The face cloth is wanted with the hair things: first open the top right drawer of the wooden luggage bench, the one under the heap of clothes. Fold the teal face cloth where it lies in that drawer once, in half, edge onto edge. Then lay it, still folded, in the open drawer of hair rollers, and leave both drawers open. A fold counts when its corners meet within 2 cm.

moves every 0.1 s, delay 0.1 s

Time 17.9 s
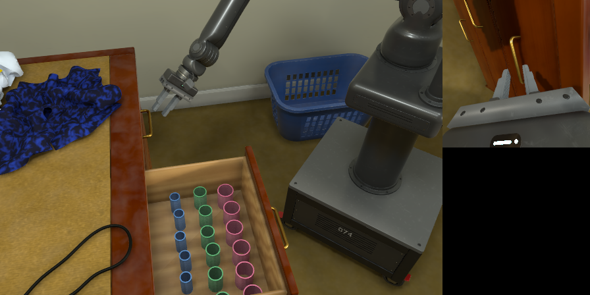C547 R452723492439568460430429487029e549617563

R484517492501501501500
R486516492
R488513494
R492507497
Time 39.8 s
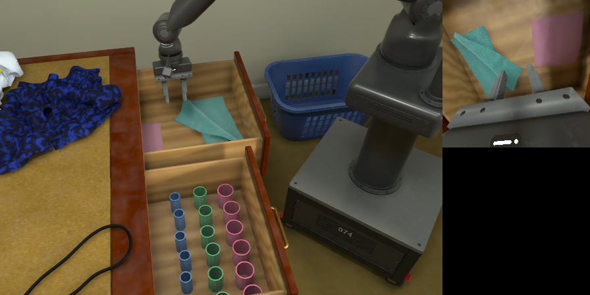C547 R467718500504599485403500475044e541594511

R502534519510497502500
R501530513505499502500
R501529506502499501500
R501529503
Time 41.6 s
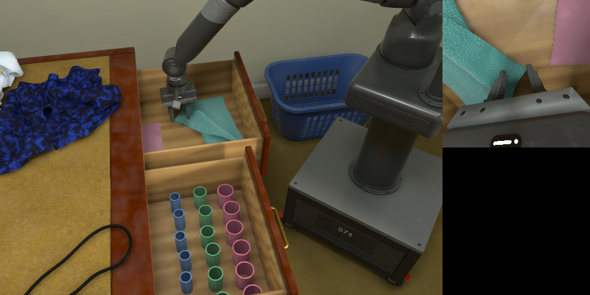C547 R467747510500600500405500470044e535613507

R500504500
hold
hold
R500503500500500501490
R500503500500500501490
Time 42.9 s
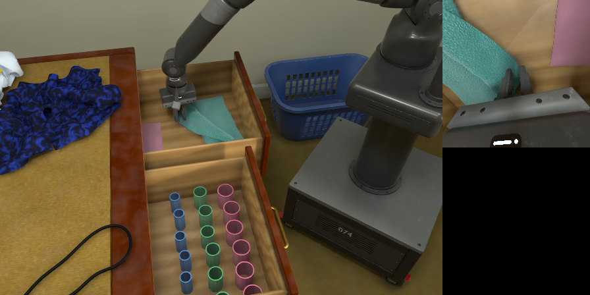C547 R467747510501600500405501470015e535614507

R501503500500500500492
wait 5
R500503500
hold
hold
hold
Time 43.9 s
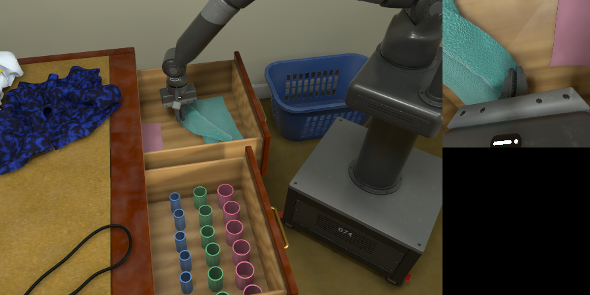C547 R467747510501600501405501470006e535614507

hold
hold
hold
hold
hold
R500502500
hold
R500503500
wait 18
R500502500
hold
R500503500
hold
hold
hold
R505491504
R511481508500499499500
R516473512500497497495
R520471513501495495500
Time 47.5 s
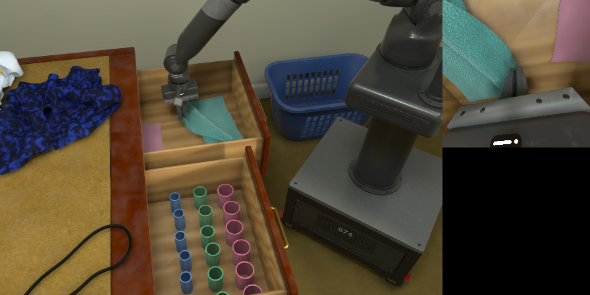C547 R469743512501600501405501470005e536609508

R524472517503492493500
R528479520504489490500
R530493522505488489500
R530507521505488489500
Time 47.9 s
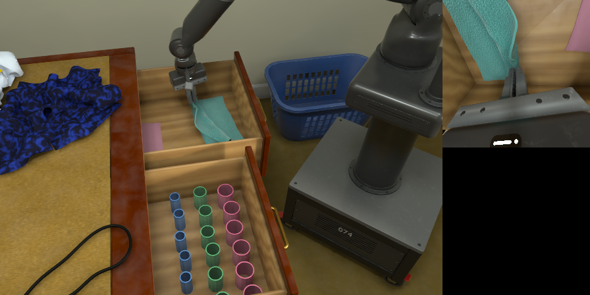C547 R479732519510599505409511459003e540598510

R526515518504491492500
R520516515503495495500
R515515512
R514514509501499498500
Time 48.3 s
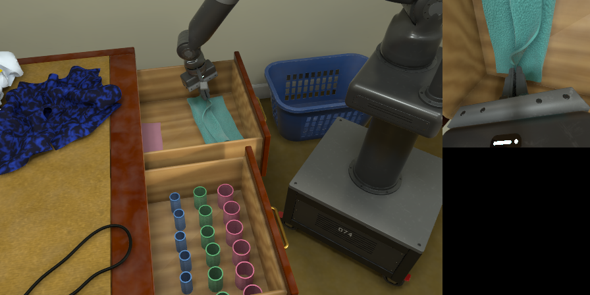C547 R490737527520597512417524449003e539600510

R509508506501499499500
hold
hold
hold
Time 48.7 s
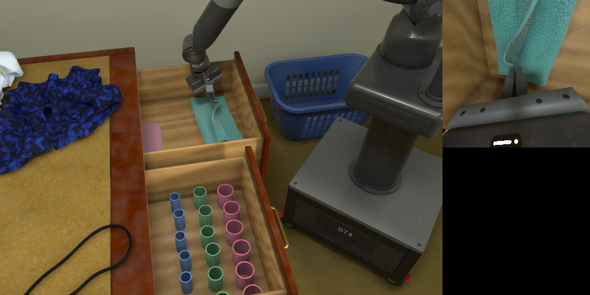C547 R494741530521597514418525449003e538601511

hold
hold
hold
R500500500500500500529
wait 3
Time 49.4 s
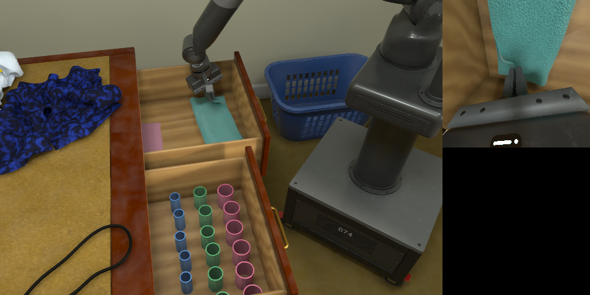C547 R494741530521597513418525449003e538601511

hold
hold
hold
hold
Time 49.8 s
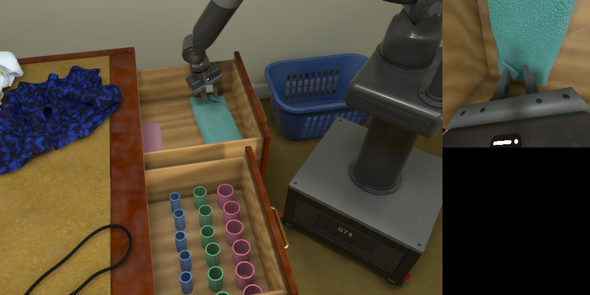C547 R494741530522597514418525449032e538601511

R500499500
R499490500
R499478499500500500518
R499468495499499500500
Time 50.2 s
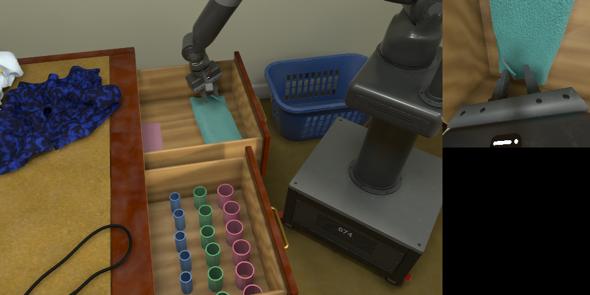C547 R493738530521597514418525449032e539600511

R499464490499497500500
R500471489498491501500
R501483491497485501500
R501490492497483501500
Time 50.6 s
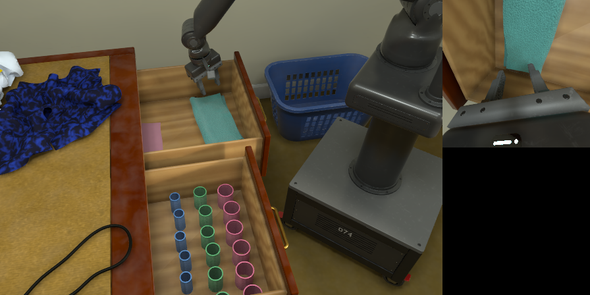C547 R493725526519597513423523441050e543589509

R501491490497482501500
R501490487497482501500
R502490487496482501500
R502489486496482501500
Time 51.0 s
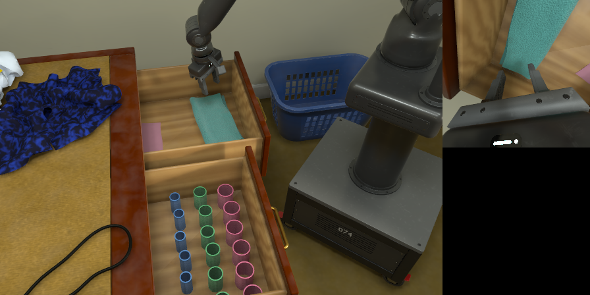C547 R494721521514598513441519421050e546584510

R502489487497482501500
R502490485497482502500
R502490486496482502500
R502489486496482501500
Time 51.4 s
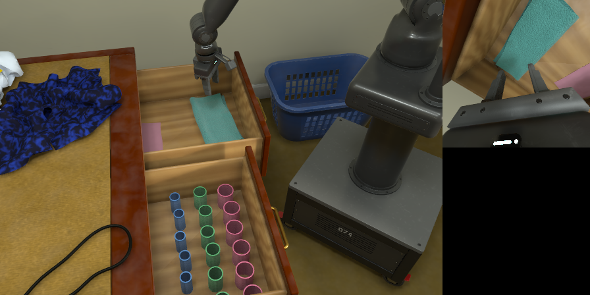C547 R495717516509599511461514409050e549578511

R502490487497482501500
R502490486497482501500
R503489485496482501500
R503489486496482501500
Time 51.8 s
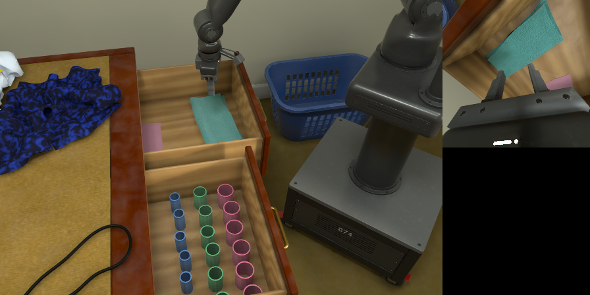C547 R496712509505600507490508401050e553573513

R502489486496482501500
R502490486497482501500
R502490487497483502500
R502492488497486501500
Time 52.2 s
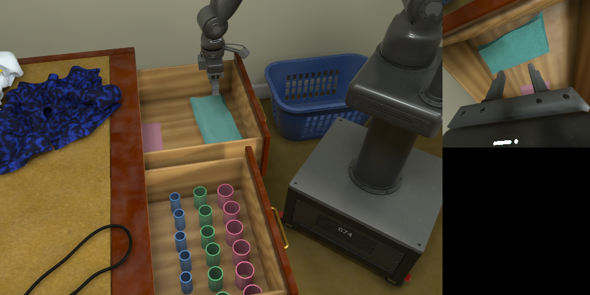C547 R497708504502600503514503401050e556570517

R502494492498490500500
R501497495499494500500
hold
hold
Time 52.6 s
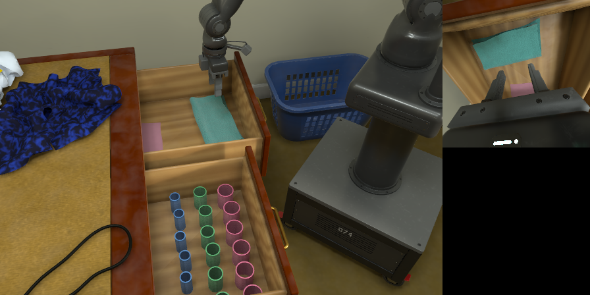C547 R498706500500600500530500405050e557568519

R502506496500500497478
R505514491501501493500
R508522486503501489500
R509526483504501486500
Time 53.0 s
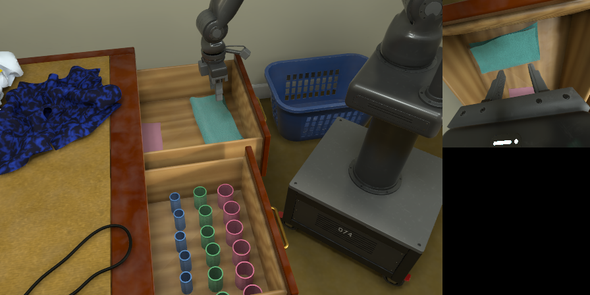C547 R499710498507600501529499404050e555571518

R510529480505501484500
R511530480505501484500
R511529481505501484500
R511527485504501485500
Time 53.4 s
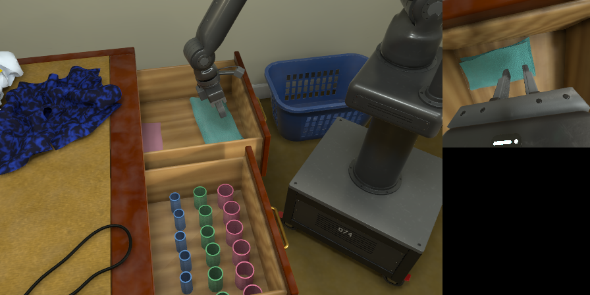C547 R503722490530595508528500404028e545585510

R510525488503501489500
R509524492502501493500
R510524496e493520499
R512525500
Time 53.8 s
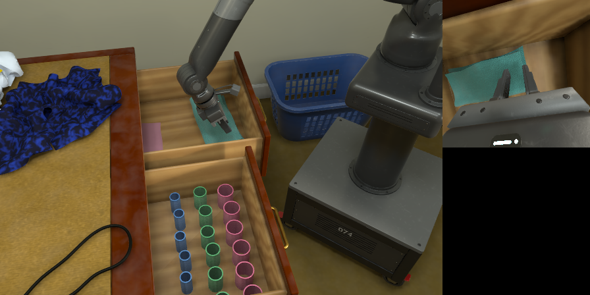C547 R507732485543589512527500404028e539600505

R511523502
R509519501
R505510501
R502503501
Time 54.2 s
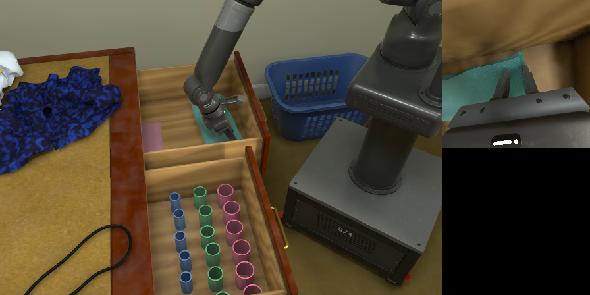C547 R512742486544589512526500404028e537606505

hold
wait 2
R501501499
R502503498
R503503498
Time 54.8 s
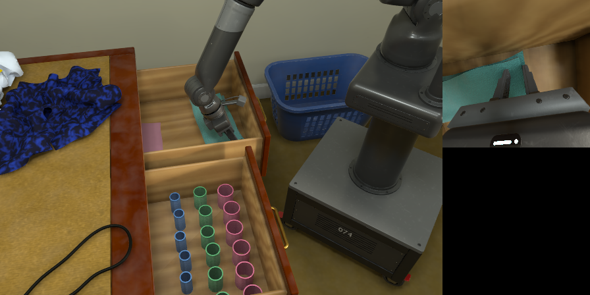C547 R512742486544589512526500404028e537606505

R502502499
hold
R500501500
R500501501
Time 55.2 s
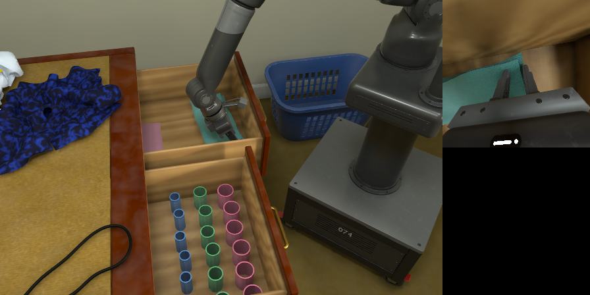C547 R513743485544589512526500404028e537607504

R501501501
R501501500
hold
hold
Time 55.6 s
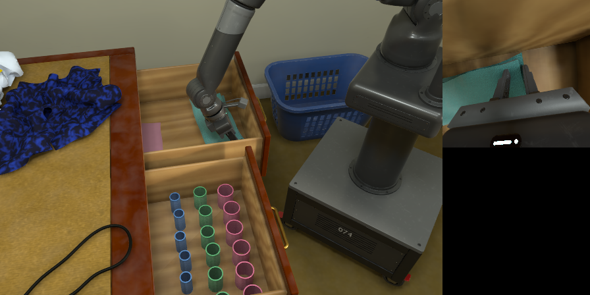C547 R513744485544589512526500404028e537607504

R500500500
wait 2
R500501500
R501502501
R502503501
hold
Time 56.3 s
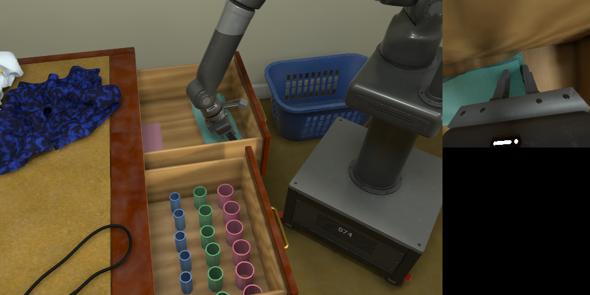C547 R513745485543589512526500404028e537607504

hold
R500500500
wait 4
R501501500500500500490
R501501500500500500490
R500500500500500500490
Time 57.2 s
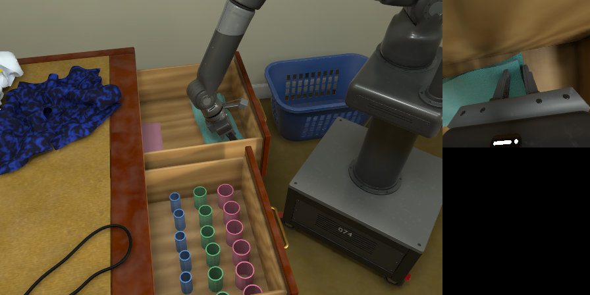C547 R514745485543589512526500404028e537607504

R500500500500500500490
R500501499499500500491
R501501500499500500491
R500500500500500500492
